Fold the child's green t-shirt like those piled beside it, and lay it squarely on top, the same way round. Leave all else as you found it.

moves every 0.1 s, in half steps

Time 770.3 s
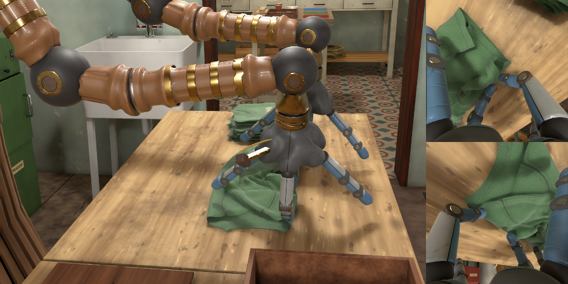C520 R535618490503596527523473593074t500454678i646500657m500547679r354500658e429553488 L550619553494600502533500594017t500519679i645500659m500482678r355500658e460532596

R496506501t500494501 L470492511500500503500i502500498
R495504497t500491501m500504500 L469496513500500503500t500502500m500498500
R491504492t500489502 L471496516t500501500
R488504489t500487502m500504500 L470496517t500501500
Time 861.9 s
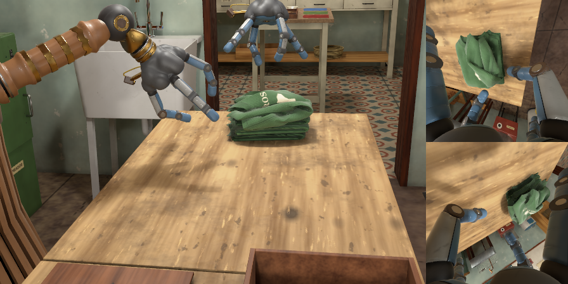C520 R489591571561575525571434523067t500456678i645500658m500542678r356500658e358564503 L540579647500594465445529578068t500544679i646500657m500456679r354500658e440500701

R501510538502510499500t500499501m500503501 L494496508497510497500m500499500
R502510537502510499500t500497501i504500496r498500498 L494498505497508500500
R499512537502508499500t500499500i505500496m500501501 L494498505497508500500
R498510533502508499500 L495498504497508497500
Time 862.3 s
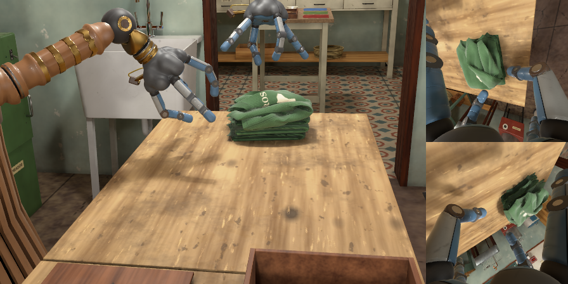C520 R489594581564574520572433517071t500455679i644500660m500545679r355500658e364565503 L539579649498593463452532582069t500544679i646500657m500455679r354500658e439500701

R498506525503506500500t500501500i504500496 L495498504499506498500
R499502514503504500500
L499496498
hold
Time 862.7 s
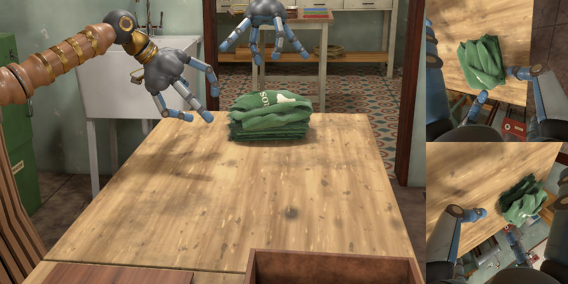C520 R489595584564574519573433514069t500456679i646500657m500545679r354500658e367565503 L539579650498593463453532582069t500544679i646500657m500455679r354500658e439500701

hold
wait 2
R497498497
R498498494
hold
